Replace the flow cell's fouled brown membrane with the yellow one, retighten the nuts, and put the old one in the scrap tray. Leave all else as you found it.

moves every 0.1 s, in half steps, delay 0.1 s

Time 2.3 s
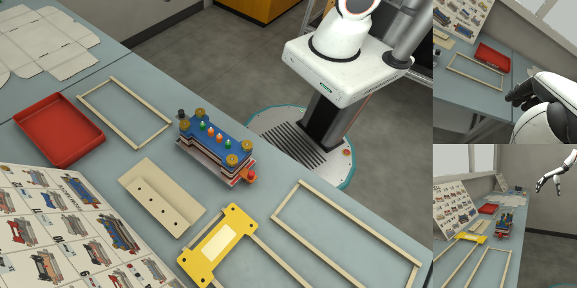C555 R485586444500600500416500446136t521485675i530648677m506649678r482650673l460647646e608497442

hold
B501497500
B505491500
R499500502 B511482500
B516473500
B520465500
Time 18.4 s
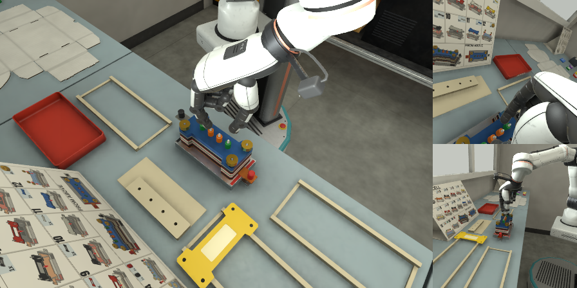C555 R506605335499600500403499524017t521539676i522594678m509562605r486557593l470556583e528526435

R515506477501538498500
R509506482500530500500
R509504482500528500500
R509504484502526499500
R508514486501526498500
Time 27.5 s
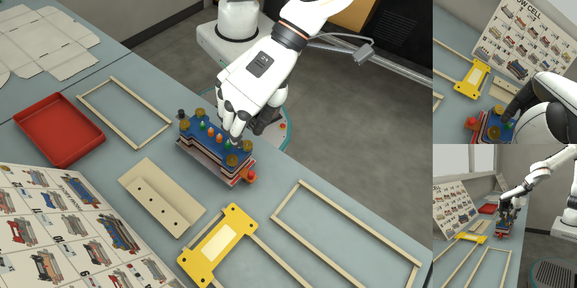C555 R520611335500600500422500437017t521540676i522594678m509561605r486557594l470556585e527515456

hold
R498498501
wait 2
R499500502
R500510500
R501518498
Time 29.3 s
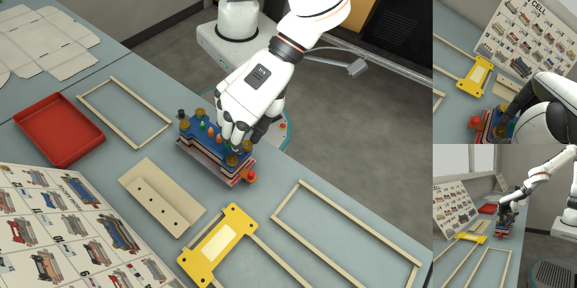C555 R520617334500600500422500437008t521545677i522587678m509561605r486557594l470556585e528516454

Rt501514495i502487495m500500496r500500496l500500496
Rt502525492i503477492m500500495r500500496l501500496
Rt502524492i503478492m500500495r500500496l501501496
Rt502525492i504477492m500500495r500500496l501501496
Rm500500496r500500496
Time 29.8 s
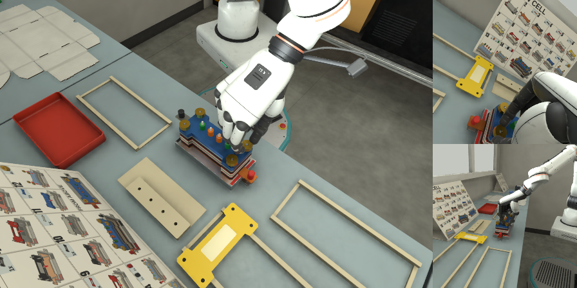C555 R520617334500600500422500437007t522545676i522586677m509562600r486557589l470556580e528516454

R499498502498498499500m500500496r500501496l500501497
R499498504498484499500m500500496r499501496l500501497
R499498504500468500500
R499498502500450500500m500500496r499501496l500501497
R499498502500436500500
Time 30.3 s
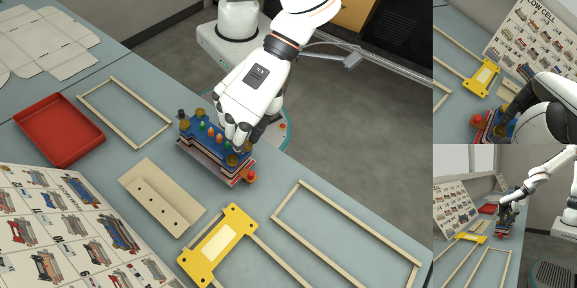C555 R520617334500600500434500425007t523546676i522586677m509562594r486558583l470558575e526515456

R499498504498438499500m500501496l500501498
R499498502499452498500t500524492i504476491r500502498
R499498502499462498500
R499498504499464498500
R499498504499462498500
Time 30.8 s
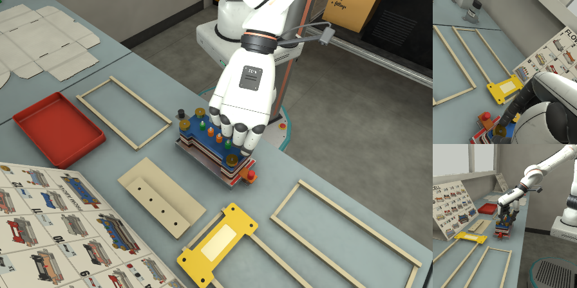C555 R520617334499600500476500403007t523546676i522586677m509563589r486560580l469559573e523513462

R497500503499462498500
R497500503501464498500
R499498502501462498500
R499500502501462498500
R497500503499462498500
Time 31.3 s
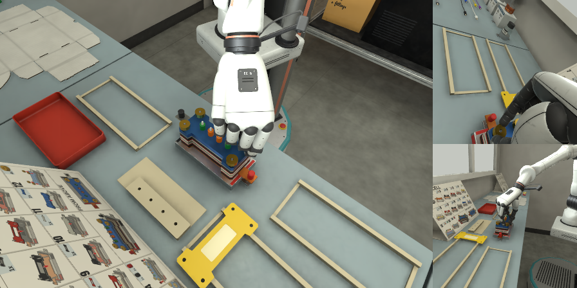C555 R520617334499600500512501401007t523546676i522586677m509563589r486560580l469559573e520513461

R499500504499462498500
R499500502501462498500
R498500501501454498500
R497498503501446498500
R497500503501444498500
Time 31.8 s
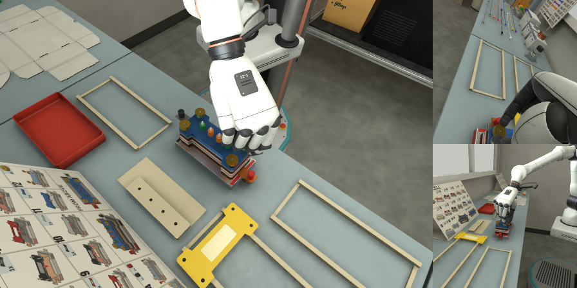C555 R520617334499600500550500413007t523546676i522586677m509563589r486560580l469559573e517515456

R498500501501452498500
R498500501501464496500
R497500503501482496500
Rt499523492m500501500r500501499
R499500502502500501500
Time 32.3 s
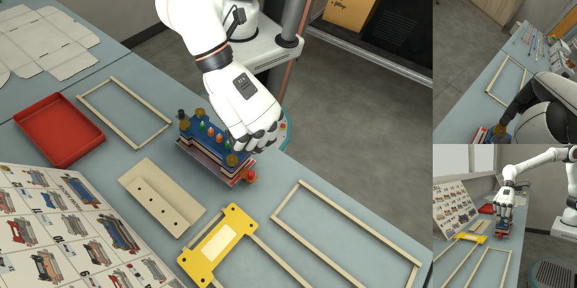C555 R520617333500600499575499434007t523546676i522586677m509563589r486560580l469559573e513519447

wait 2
Rt499515496i503484495
R497498503t500504499i501496499
Rt500499500i500501500
Rt500498500i499501500
Rt500498500i500501500
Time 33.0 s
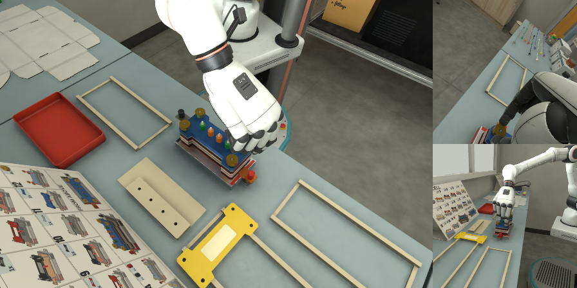C555 R520617334500600500575500434009t523546676i522588678m510564589r486561579l469559572e513519447

Rt500497500i500501500
Rt500497500i500502499
hold
hold
Rt500499500m500499502r500499502l500499502
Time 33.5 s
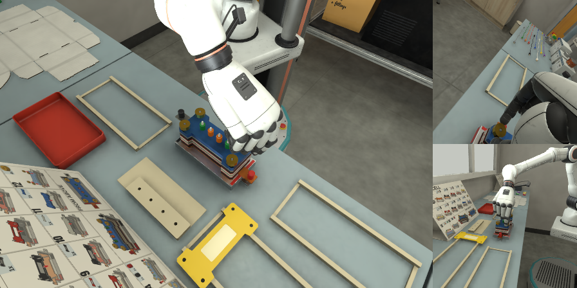C555 R519617334500600500575500434015t522542676i522591677m510564589r486561579l469559572e513519447

Ri500501501m500501505
Rt499498500m500500507r500497509l501497507
R501492502i499501501m500496508r500498506l501498504
R501480502m499498509l501497505
R499466502m499499507r500500503l501498504
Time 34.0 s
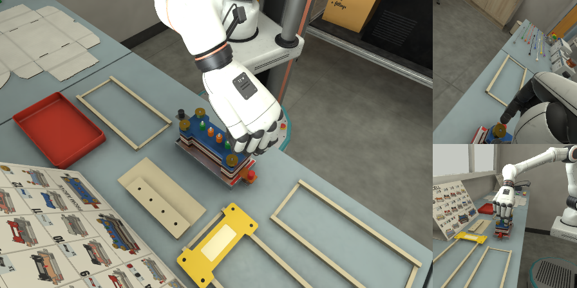C555 R520616334500600500575500434016t522540676i521594678m510561598r486558587l469556578e513519447

R495456503500506500500m499502505
R488454507500516500500m500500503r500500503
R475464514500536500500t500500501m500500503r500500503l500501502
R461480520500556500500m500500502r500500503
R452490522500566500500r500500503l500501502
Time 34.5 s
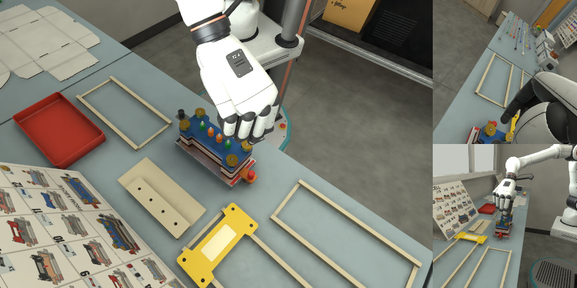C555 R516606335500600500560500420017t521539677i521594678m509561605r486558591l470555583e515516454

R451494522499568502500
R457498519499560502500
R462498517499554504500
R462500517499552504500
R465498515499550504500
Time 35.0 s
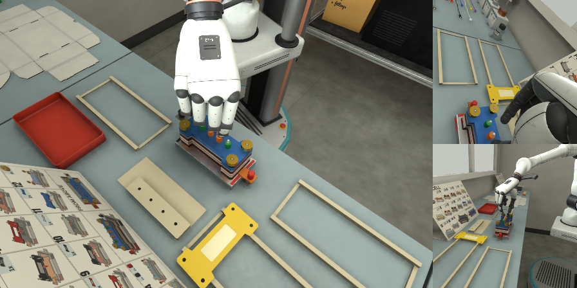C555 R504605340501600500506500400017t521539677i521594678m509561605r486558594l469555584e518511468

R467498516499548504500
R467500516501548502500
R464498517501550502500
R464500517501550504500
R462502517501552504500
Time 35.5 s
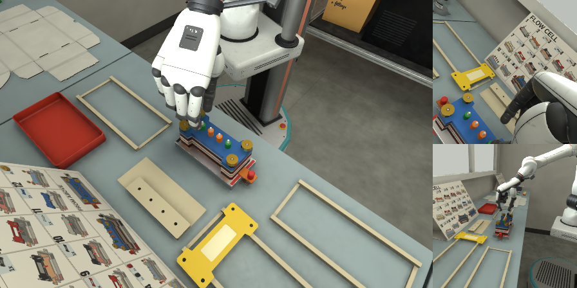C555 R494605344502600499460500409017t521539677i521594678m509562605r486558594l469555584e520510474

R456504517501560502500
R458510516501556502500
R472524513501540502500
R483534508503522503500
R493536504503508503500
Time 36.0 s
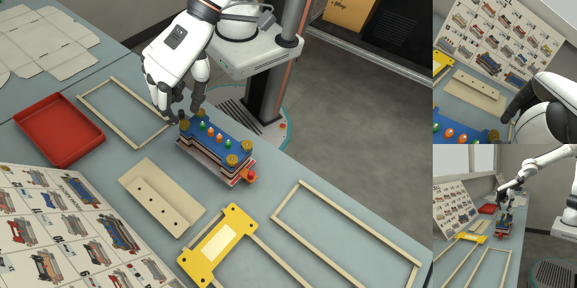C555 R485609348501600499423500436017t521539677i521594678m509562605r486558594l470555584e520511471

R499534504501502502500
R501528504
R501520502
hold
hold
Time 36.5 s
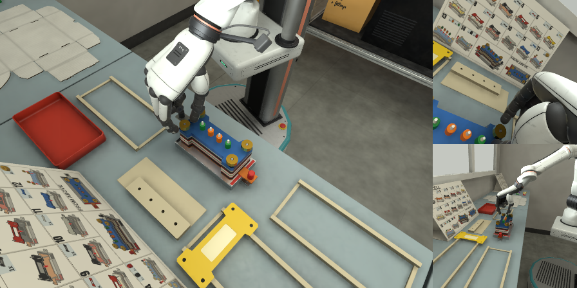C555 R485617348500600500422500437016t521540677i521594678m509562605r486558594l469555584e520512467

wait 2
Rt500506500i501494500
Ri502489500
Rt500506500i501494500
Rt500506500i500499500
Rt500509497i501490497m500500498r500500499l501500499
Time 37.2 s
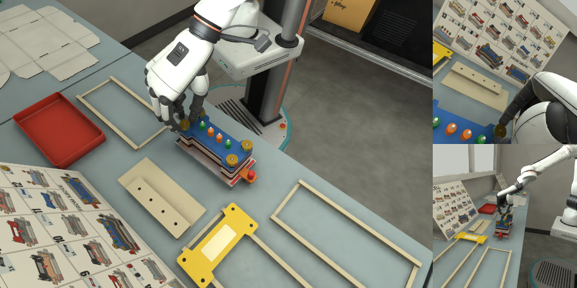C555 R485617348500600500422500437008t522545677i522587679m509562606r486558594l470555584e520512467

R499500502t501519494i503480494m500499495r500500496l501501496
Rt503527490i505471489
Rm500500495r500500496l501501496
Rm500500495r500500496l500501497
Rr499500496l500501497
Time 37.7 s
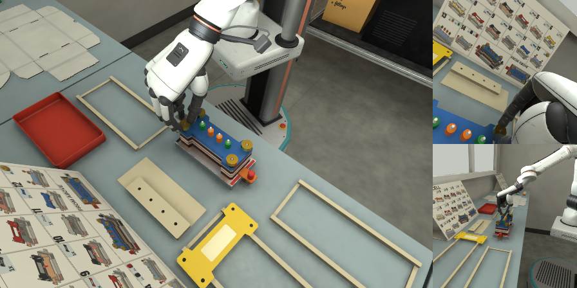C555 R485617348500600500422500437002t522549676i523583678m509561600r486558590l470556580e520512467

R500498500500492500500t502525491i504474490m500500496r499501496l500501497
R499498502500478500500m500500496r500501496l500501497
R499498502500466500500t502525491i503475490m500500496r500501496l500501497
R499498502498462499500t502524492m500500496r500501496l500501497
R501498502499460498500i503476491m500501496l500501497
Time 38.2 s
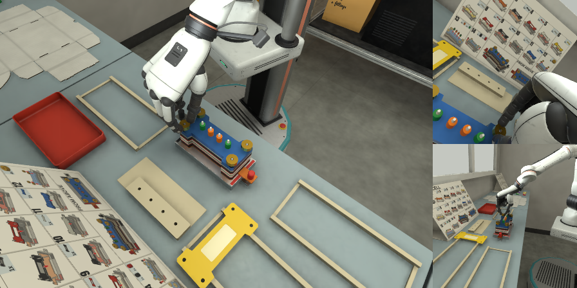C555 R484617348499600501432500427004t522547677i523584678m509562594r486558583l470558575e519511469

R501498502501460498500r500502498
R499500502498460499500i505474490m500502498r499502498
R499500504498462499500
R499498504499464498500
R499500502501464498500
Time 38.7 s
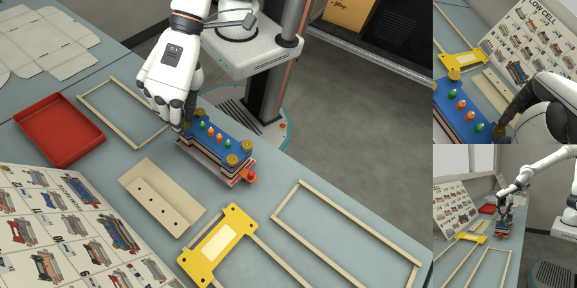C555 R484617348499600500464500407007t523547677i523586679m509564589r485560580l469559572e518511471

R499500502501466498500
R501500504499466498500
R499500504499462498500t501527491i503472490r500501499
R501500504501458498500
R499500504501454498500
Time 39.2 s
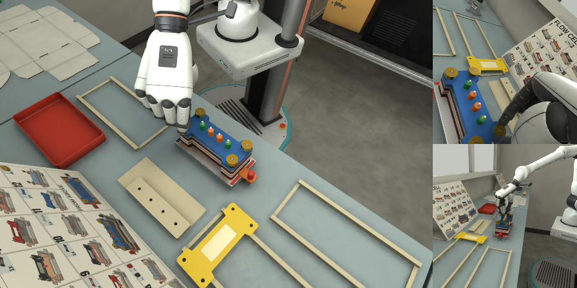C555 R484617348499600500498500400007t523546677i523586679m509564589r485561580l469559572e515511469

R499500504501452498500
R499500504501452498500t501522492i505475491
R499500504501444498500t500521493i504476491
R499502502501428498500t500520494i504477492
R499502504501432498500t501519494i503477492
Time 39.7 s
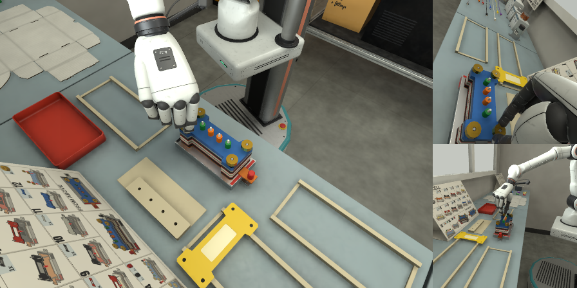C555 R484616348499600499543500410004t522549676i523585679m509564589r485561579l469559572e509514461

R499502504501448498500i504478493
R499502504503470497500t500518494i503480493
Rt500517495i503481494
Rt500516495i502481494
Rt500516495i503482494
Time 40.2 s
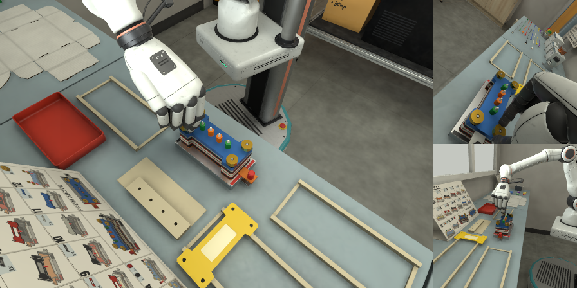C555 R484616347500600499575499434007t522546677i522586679m509564589r485561579l469559572e503519452

Rt501515495i503483494
Rt500508498i501492498
Rt500500501i499500500
Rt500499500i500501500
Rt500499500i500501500
Rt500498500i500502500
Rt500496500i499504500m500500501r500500501l500500501
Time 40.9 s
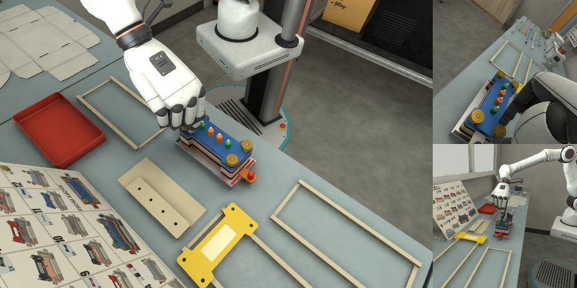C555 R484617347501600500575499434010t522544677i522588679m509564589r485561579l469559572e503519451

Rt500492500i499510499m500498507r500499502l500499502
Rt500488499i499515498m500499506r500497509l501497507
Rt500485500i500521498m500499510r500498506l500498505
Rt500484500i500524498r500498509l501498508
Rt500483500i500516500m500500508r500499507l500499506
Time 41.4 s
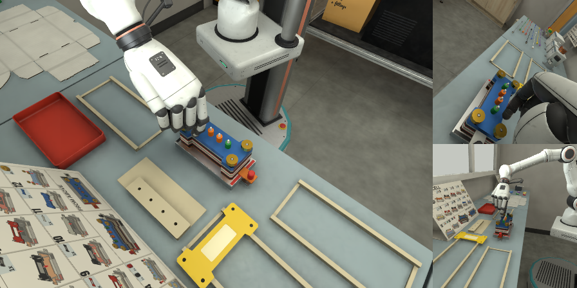C555 R484617348501600500575499434035t521529677i521608677m509562599r486559586l469557578e503519451

Rt500483500i500511501r500500503l500500502
Rt500482499i500510501m500500503r500500503l500500502
Rt500485500i500511501r500499502
Rm500500501r500499502
hold
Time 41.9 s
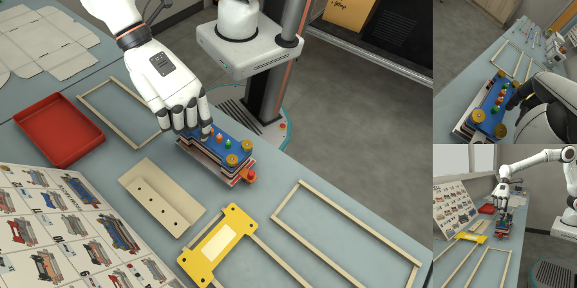C555 R484617348501600500575500434072t521503677i521630678m509562605r486557593l470556584e503519451

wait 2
R501496502
hold
R499488502
R499474504
R500462506500508500500
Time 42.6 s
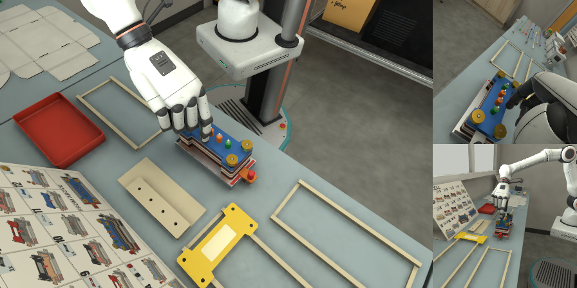C555 R484616348501600500575500434075t521500677i521632678m509562605r486557593l470556584e503519451

R504458509499522502500
R506466516499540502500
R508480525500560500500
R509490527500568500500
R510494525498566501500
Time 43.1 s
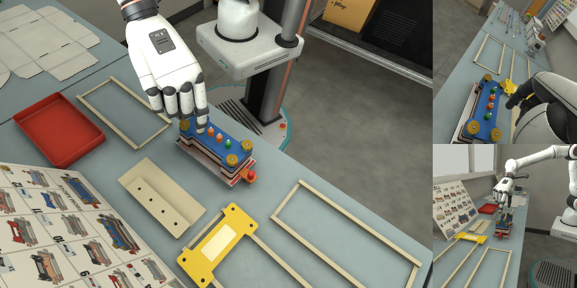C555 R485608351501600501552500415075t521500677i521632678m509562605r486557593l470556584e510513463

R510498524498558501500
R508498523499552502500
R505498520499546502500
R505498518499542502500
R505498518501540502500
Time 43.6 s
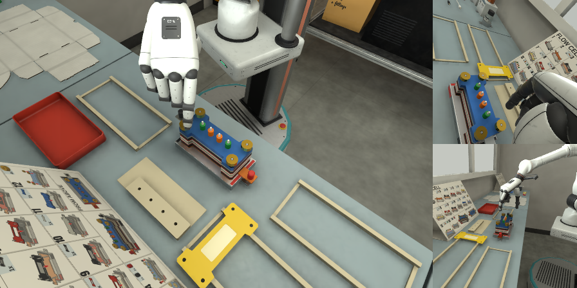C555 R487607357501600500499500400075t521500677i521632678m509562605r486557593l470556584e519510480

R504498516501540502500
R504498516499538502500
R506500516501538502500
R506502516501538502500
R504506516501538502500
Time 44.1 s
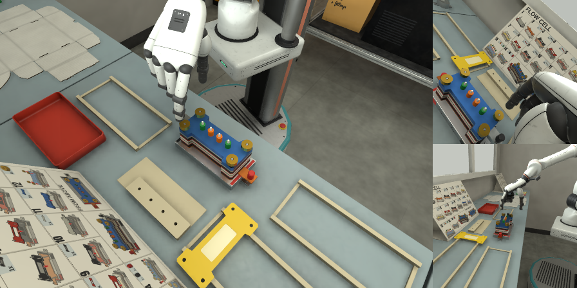C555 R489607361501600500462500408075t521500677i521632678m509562605r486557593l470556584e523509487

R504508516501540502500
R503518511501532502500
R502532509501520502500
R500538506502510501500
R499532502
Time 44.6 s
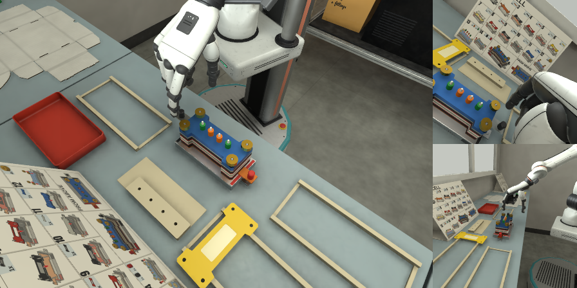C555 R490612364500600500435500424075t521500677i521632678m509562605r486557593l470556584e522509487

R499518502
hold
hold
R499498502
hold
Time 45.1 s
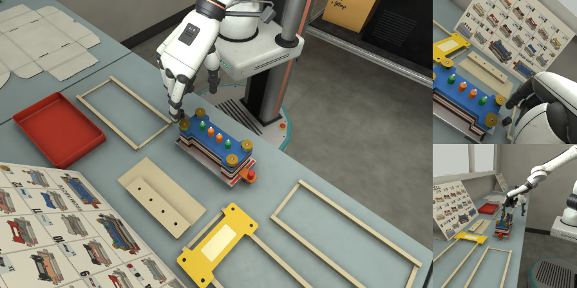C555 R490617364500600500434500425075t521500677i521632678m509562605r486557593l470556584e522509485

R502500492
R506500479
R509500474
R513498477i501500500
R520498481
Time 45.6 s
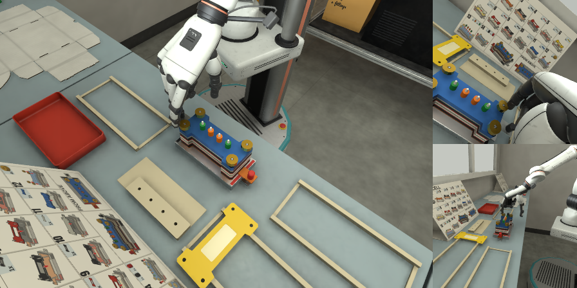C555 R491617359500600501434500425076t521500677i519633678m509562605r486557593l470556584e522510481

R525496486i503497501
R524496496
R525498507i503492501
R522500518i502490501
R517500528i500487502
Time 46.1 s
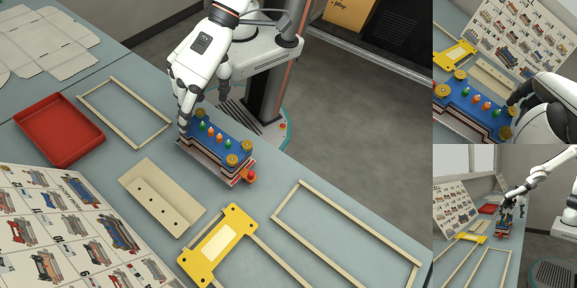C555 R497616357500600500434500424079t521500677i523639677m509562605r486557593l470556584e522510479

R508500531i498486502
R497500532i498486502
R484502529i497492500
R475504522
R475500508i496502499
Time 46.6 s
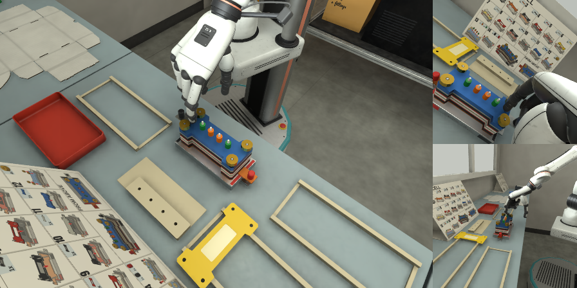C555 R497617363500600500435500424071t521500677i524623679m509562605r486557593l470556584e522509485

R476498498i496506499
R478498488i496510499
R481498480i497515499
R490500475i499517499
R502500471i501518499
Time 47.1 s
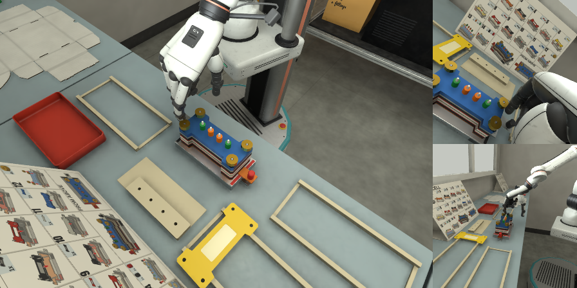C555 R491617361500600501434501425071t521501677i517623678m509562605r486557593l470556584e522509483

R515498477i503512499
R520498487i504504500
R523498498i503500500
R523500506i503497500
R521500516i502494501
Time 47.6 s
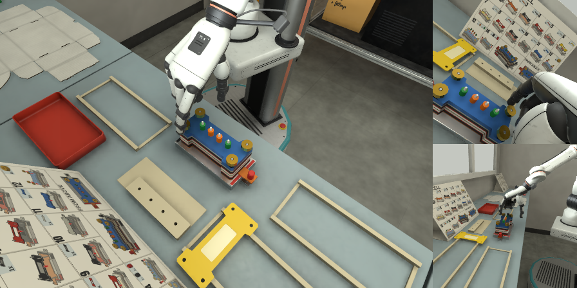C555 R496617357500600500434500425080t521500677i521642677m509562605r486557593l470556584e522510478

R515500523i501491501
R507498527i499487502
R498500531500502500500i498484503
R486500529i496483503
R475500524i494488501
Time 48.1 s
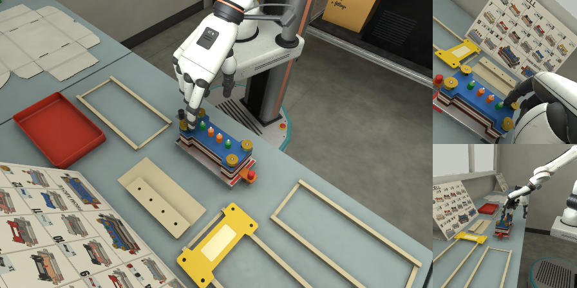C555 R499616361500600499436499423076t521500677i529633678m509562605r486557593l470556584e522509484

R469502516i492494500
R468502502i494502499
R477500487i495506499
R482500481i495512499
R490500475i498515499
